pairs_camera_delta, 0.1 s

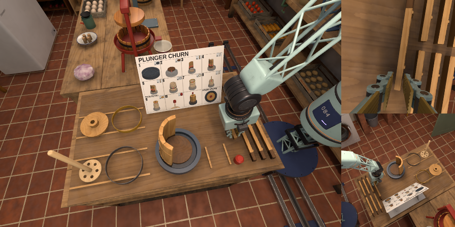R 303 92 769, 27 45 85, 95 -27 -16, 24. Camera 1593, -2 -51 -86

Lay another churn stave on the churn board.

position x=-8 y=-12 z=-24
